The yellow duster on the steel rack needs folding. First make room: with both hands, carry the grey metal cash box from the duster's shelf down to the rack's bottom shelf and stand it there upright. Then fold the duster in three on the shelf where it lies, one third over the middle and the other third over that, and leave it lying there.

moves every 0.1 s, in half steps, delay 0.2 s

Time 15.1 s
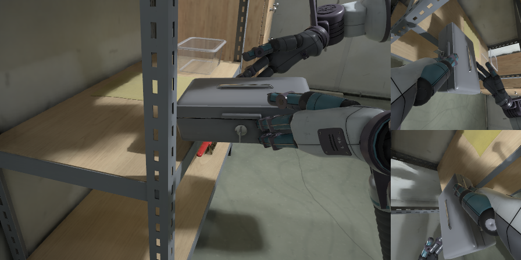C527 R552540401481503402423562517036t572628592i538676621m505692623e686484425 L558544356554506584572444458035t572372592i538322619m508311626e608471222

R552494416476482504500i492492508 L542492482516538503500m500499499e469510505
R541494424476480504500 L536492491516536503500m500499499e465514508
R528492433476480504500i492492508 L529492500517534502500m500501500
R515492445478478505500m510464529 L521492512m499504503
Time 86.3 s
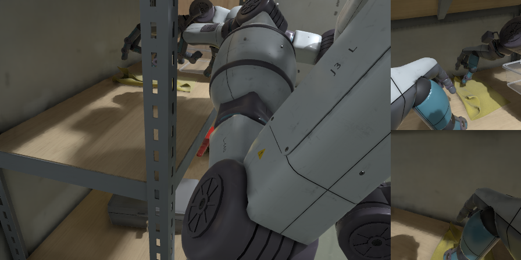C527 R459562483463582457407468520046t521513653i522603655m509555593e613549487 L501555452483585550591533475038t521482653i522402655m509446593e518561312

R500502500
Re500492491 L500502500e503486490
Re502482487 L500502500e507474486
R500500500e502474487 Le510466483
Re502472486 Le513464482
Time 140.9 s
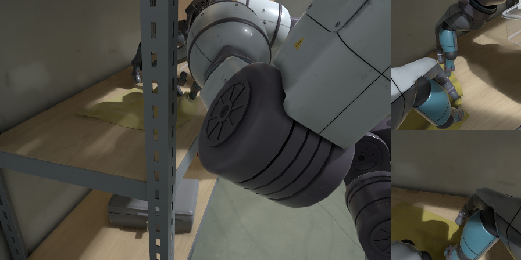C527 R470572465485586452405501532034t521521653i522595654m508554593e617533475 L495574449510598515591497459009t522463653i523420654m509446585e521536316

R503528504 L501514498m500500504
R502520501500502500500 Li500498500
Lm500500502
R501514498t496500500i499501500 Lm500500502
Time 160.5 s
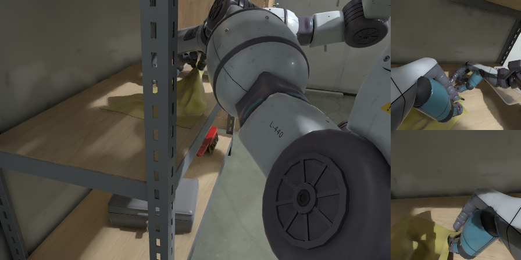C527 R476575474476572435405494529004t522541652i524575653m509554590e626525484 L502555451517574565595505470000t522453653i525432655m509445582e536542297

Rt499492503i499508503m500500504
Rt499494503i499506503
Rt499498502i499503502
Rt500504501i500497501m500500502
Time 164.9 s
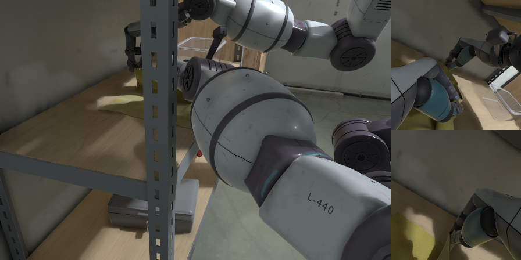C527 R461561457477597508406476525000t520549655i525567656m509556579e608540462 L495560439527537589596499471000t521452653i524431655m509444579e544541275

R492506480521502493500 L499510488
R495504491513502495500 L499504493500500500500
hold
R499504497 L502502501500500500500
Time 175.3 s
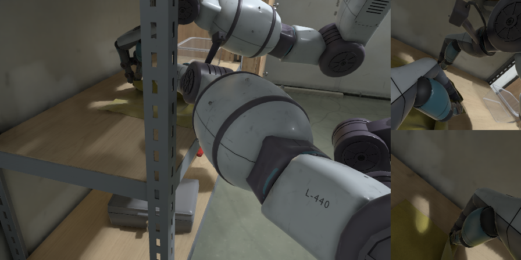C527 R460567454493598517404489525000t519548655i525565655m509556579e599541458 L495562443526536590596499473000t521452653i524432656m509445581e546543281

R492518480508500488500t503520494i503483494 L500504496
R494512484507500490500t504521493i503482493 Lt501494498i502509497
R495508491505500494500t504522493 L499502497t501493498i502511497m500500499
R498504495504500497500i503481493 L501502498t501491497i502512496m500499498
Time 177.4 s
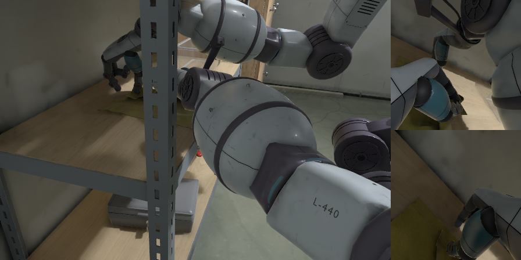C527 R456572449504596527403497523019t522530653i522586655m509554593e589542453 L494564440525536590596499474000t521452653i525432655m509444579e547543279

R504486511496500518500 L497502496
R511482514491498522500 L499502497
R518482522486498524500
R528486529479496521500e568492535
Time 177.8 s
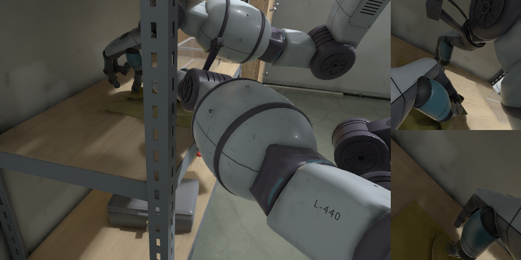C527 R455570450496597525403490523019t522531653i522586655m509554593e592542454 L493564440525536590596499474000t521452653i525433655m509444580e547543278

R535490533471496515500e570486545
R542492538465496512500
R544494537463494511500
R544494537463494511500 L500500500
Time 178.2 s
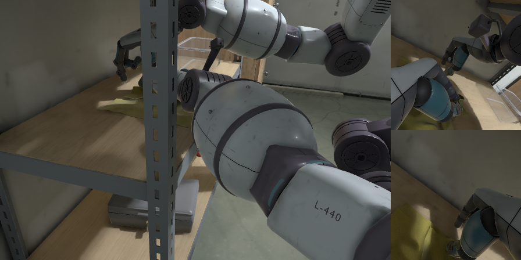C527 R461567455483598508405482523019t522531653i522586655m509554593e605541460 L494564440525536590596499473000t521452653i525433655m509444580e547543278

R543492536464494509500
R543494536464494509500
R545496535464494509500
R550498531463494509500
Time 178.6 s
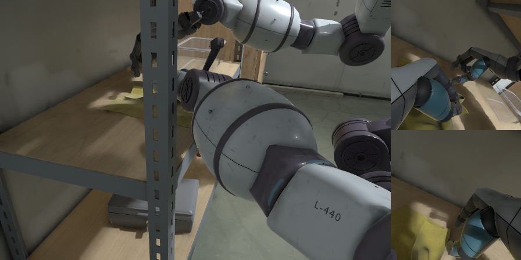C527 R469565461476596483405481524019t522531653i522586655m509554593e619536470 L494564440525536590596499473000t521452653i525433655m509444580e547543278

R555502524462496506500
R563506517462496500500
R569510509461496497500
R570510507462496495500
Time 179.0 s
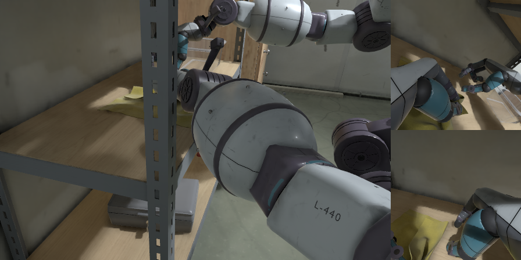C527 R480565466473587459405483526019t522531653i522586655m509554593e632527480 L494564440525536590596499473000t521452653i525433655m509444580e547543278

R571512505462496495500
R571510505462494495500
R563512504467496495500
R545510504475496497500
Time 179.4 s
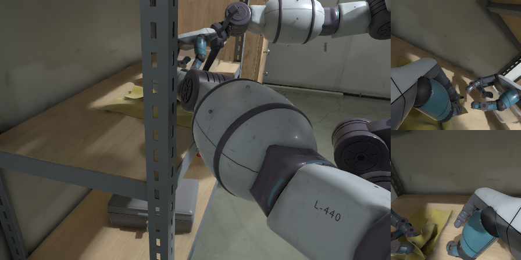C527 R494566467477574437404493527019t522531653i522586655m509554593e643519486 L494564440525536590596499473000t521452653i525433655m509444580e547543278

R526506501486498498500
R512502499494498499500
hold
hold
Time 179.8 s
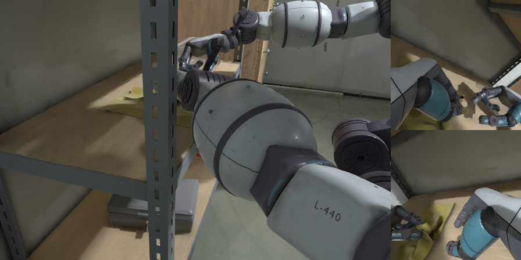C527 R503567467479564426404499526019t522531653i522585655m509554593e650517484 L494564440525536590596499473000t521452653i525433655m509444580e547543278

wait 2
R500500500
hold
R500500496t500503500i501496500
R502500487499498497500t500502500i500498500
R504500473t500507499i501493499m500500498
R505500462499496497500t500502500i500498500m500500501
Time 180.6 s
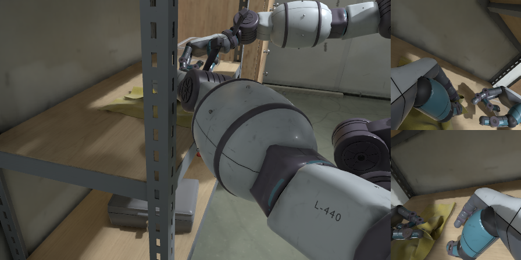C527 R503567466480564426403499526017t522532653i523584655m509554593e650517484 L494564440525536590596499474000t521452653i525433655m509444580e547543278

R503502457499494497500m500500501
R499500460501494498500t500504499i500496499m500500499
R497500465501496498500t500501500i500499500m499500500
R495500469500496500500t500502500i500498500m500500499
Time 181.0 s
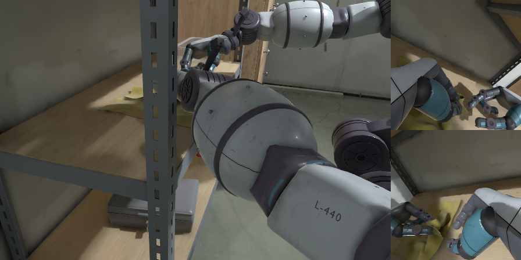C527 R504567460483564425403501523012t522535653i523581655m509554593e650517484 L494564440525536590596499474000t521452653i525433655m509444580e547543278

R493502472t500504499i500496499m500500498
R492502474500498500500t500501500i500499500m500500501
R495500478500498500500t500501500i500499500m500500501
R496500485500498500500t500504499i500496499m500500498
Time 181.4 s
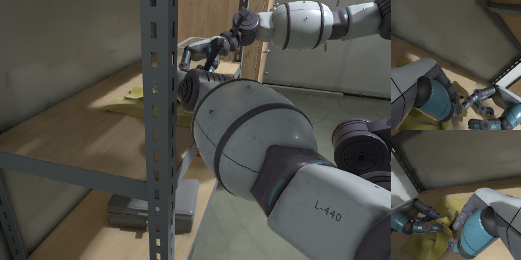C527 R503567453485564425402501520008t522538653i523578654m509554591e649518484 L494564440525536590596499474000t521452653i525433655m509444580e547543278

R497500492t500499500i500501500m500500501
Rt500503499i500497499m500500499
R499500497t499497501i499503501m500500502
Rt500500501i500500501
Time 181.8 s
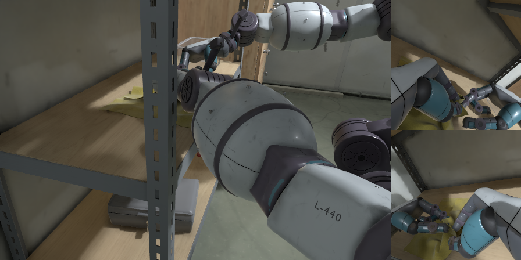C527 R502567450486564425402501519004t522541652i524575654m509554591e648519483 L494564439525536590596499474000t521452653i525433655m509444580e547543278

Rt500497501i500503501
Rt500502501i500498501
Rt500502500i500497500
Rt501508498i501492498m500500497
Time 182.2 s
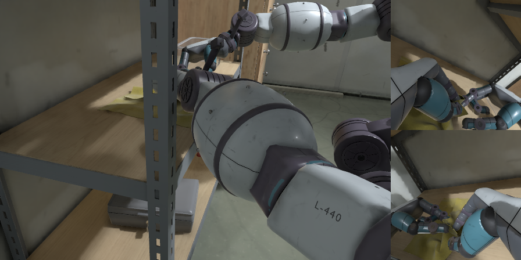C527 R502567449486564425402501519007t521539653i524577655m509554593e648519483 L494564439525536590596499474000t521452653i525433655m509444580e547543278

Rt500502500i500498500m500500501
Ri500499500m500500501
Rt499501501i500499501
Rt500503500i501496500
Rt500505500i501496500
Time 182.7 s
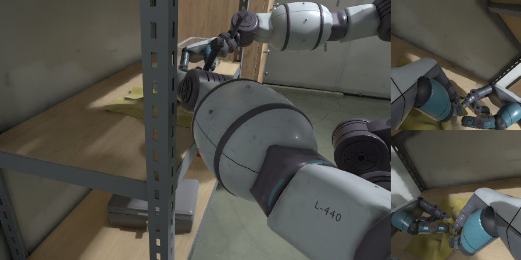C527 R502567449486564425402501519001t522543653i524573655m509554593e648519483 L494564440525536590596499474000t521452653i525433655m509444580e547543278

Rt500504500i501495500
Rt499504500i500496500
Rt499504500i500495500
Rt500505500i501494499
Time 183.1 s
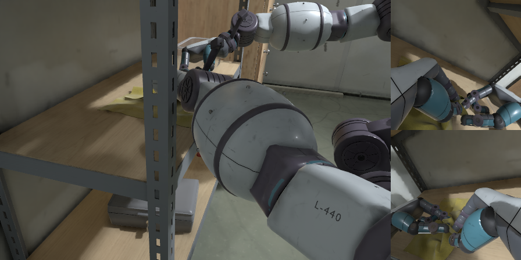C527 R502567449486564425402501519000t522547653i525569655m509554593e648519483 L494564440525536590596499474000t521452653i525433655m509444580e547543278

Rt500506500i501493499
Rt501508499i501497499
Rt501507498i501493498 L498500499
Rt502513496i502487496m500500497
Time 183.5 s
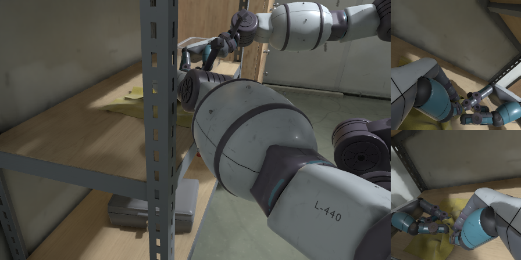C527 R502567449486564425402501519000t521548654i525568656m509554593e648519483 L494564440525536590596499473000t521452653i525433655m509444580e547543278

Rt502519494i503482494m500499496 Lt501492498
Rt502519493i503481493 Lt502490497i502510497m500500499
Rm500500496 Lt502488497i502511497
Rm500500496 Lt502486496i502512496
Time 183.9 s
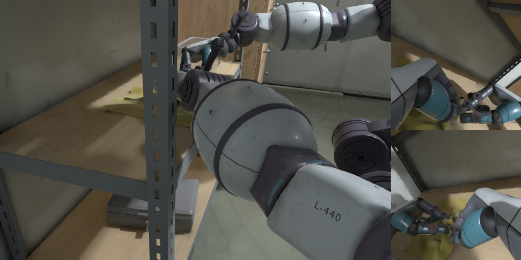C527 R502567449486564425402501519000t521550654i526567656m509554590e648519483 L494564439525536590596499473000t521453653i525434655m509444580e547543278

Rt502517494m500500496 Lt502485495i502513495
Rm500500496 Lt502483494i502514494
Rm500500496
Rm500500496 Lt502483495
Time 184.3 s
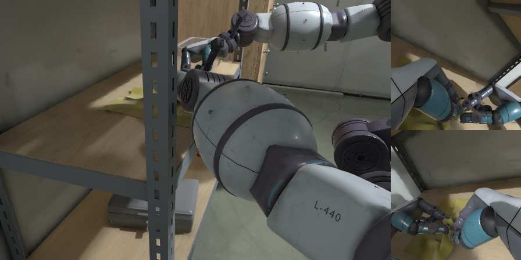C527 R502567449486564425402501519000t521550654i525567656m509554584e648519483 L494564439525536590596499473000t521453653i525434655m509444579e547543277

Rm500501497
Rm500501498 Lt502484495i503514495
Rm500501498 Lt501492497i501507497m500501503
Rm500501498 Lt501504499i499494499m500502509
Lt500511500i497485500m500501508
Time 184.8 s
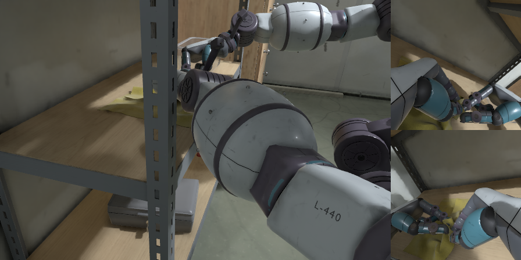C527 R502567449486564425402501519000t521550654i525567656m509555580e648519483 L494564439525536590596499473000t521452653i525434655m509444579e547543278

Lt500512500i498485500m499500508
Lt500509500m500500503
Lt500503500i500498500m500500503
Lm500500503
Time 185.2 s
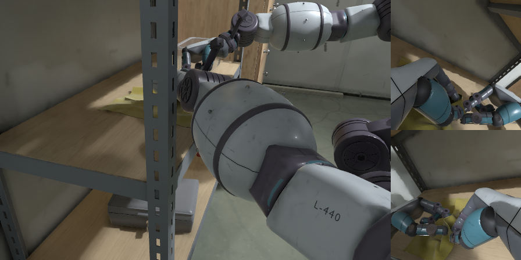C527 R502567449486564425402501519000t521550654i525567656m509556578e648519483 L493564439525536590596499474007t521461653i523422655m509446588e547543278

Lt500501500i500499500
L501500498i500499500
L500500496m500500501
R502500501 L501500489
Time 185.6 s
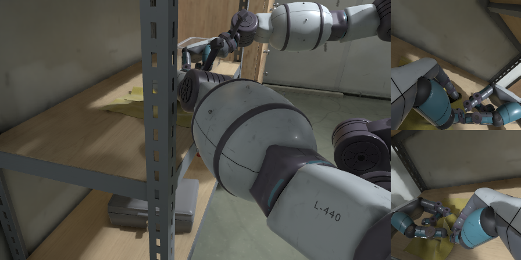C527 R502567449486564425402501519000t521550654i525567656m509556578e648519483 L493564439525536590596499474012t521465653i523419655m509446592e547543278

R503498499 L500498482497498501500
R505494498503500499500 L498494472492498503500
R506490496505500498500 L495492464489498504500t500502500i499497500
R508488497507502499500 L492490461488498503500t500506500i499494500
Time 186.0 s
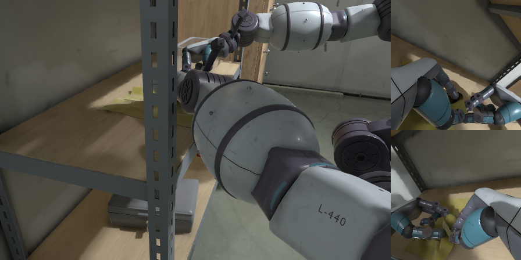C527 R502567449486564425402501519000t521550654i525567656m509556578e648519483 L493564437524537590597499474013t521466653i523418655m509446593e548543276

R508488497509502500500 L494492457485498504500t500509500i498491500e489484463
R509488495510502498500 L495492455482498505500t501511500i499490500e487482463
R511490492513502495500 L495494455480498508500t500511500i499489500e489482463
R511490486518502495500 L496498454477498511500t500508500e489484468
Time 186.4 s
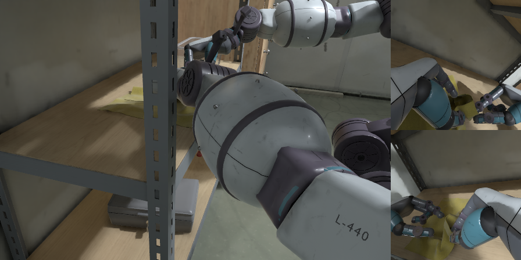C527 R504565449486568428402501520000t521550654i525567656m509556578e650517485 L492563429522545586597499476021t521471653i522413655m509446593e547540269

R510492483520502494500 L497500452472498513500e486482469
R510492480522504495500 L498502453470498512500e486484473
R510492480522504495500 L498504453470498512500e485484475
R510492480523504493500 L500506453470498512500e486486478
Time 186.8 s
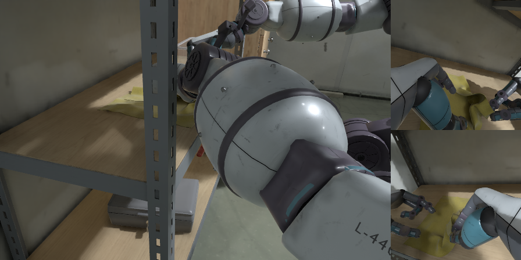C527 R506563447487576437402501522000t521550654i525567656m509556578e652515486 L492563419517560578597502477037t521481653i521402655m509446593e545537262

R509492482520504494500 L499504455472498511500e486486482
R507494486516502494500 L500502467478498509500e488490488
R504496491511502496500 L500502478484500506500e492492494
R502498496 L500500491492500503500e495496497
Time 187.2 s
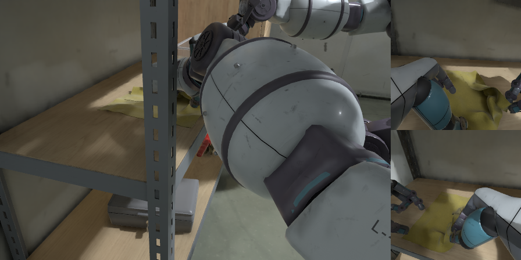C527 R508562443488586451403501525000t521550654i525567656m509556578e653518481 L491564408509577563597506479038t521482653i521402655m509446593e542534257

hold
L500502500
hold
hold
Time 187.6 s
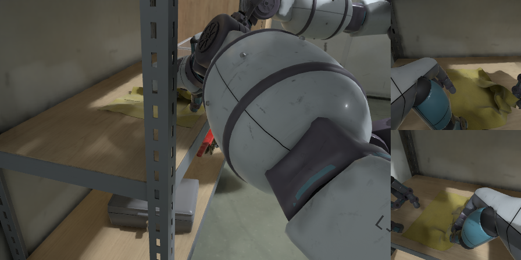C527 R509562442489588454403501526000t521550654i525567656m509556578e653519480 L491565406508581559597507478038t521482653i521402655m509446593e542533256

R500498500
R498492504497498501500
R496486509495498502500
R494476517490496502500
R493468519487496505500
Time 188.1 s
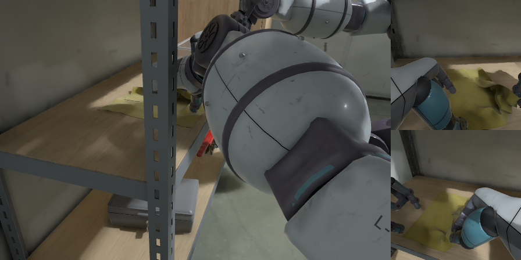C527 R508561443489588453403501525000t521550654i525567656m509556578e653518481 L491565406508581559597507478038t521482653i521402655m509446593e542533256

R492464516487496505500
R491470509489498504500
R493476505493500501500
R495484502495500502500
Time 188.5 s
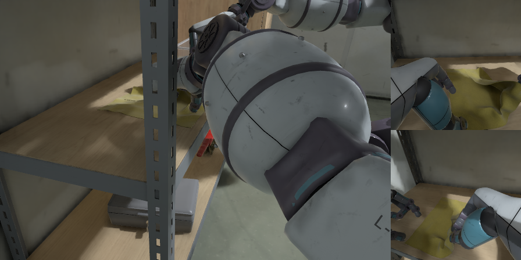C527 R507554446488583446403501523000t521550654i525567656m509556578e653514487 L491565406508581559597507478038t521482653i521402655m509446593e542533256

hold
R498498499
hold
R500500500
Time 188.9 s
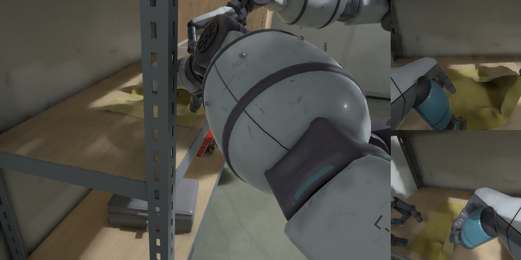C527 R506551446487581443403500522000t521550654i525567656m509556578e652513488 L491565406508581559597506478038t521482653i521402655m509446593e542533256

R502500501
R505502503498506499500
R511504505498512499500
R522508506498520499500
R529510509498526499500
R533514509496530498500
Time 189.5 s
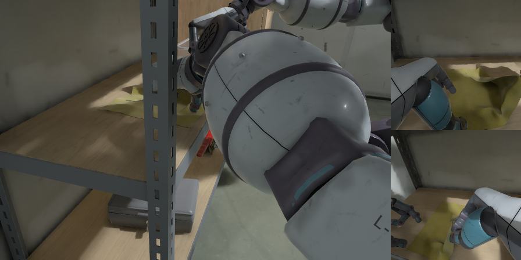C527 R507552447484581443404501528000t521550654i525567656m509556578e656514484 L491565406508581559597506478038t521482653i521402655m509446593e542533256

R532516511495530497500
R531520510492530498500
R525526508489530499500
R519528502487526498500
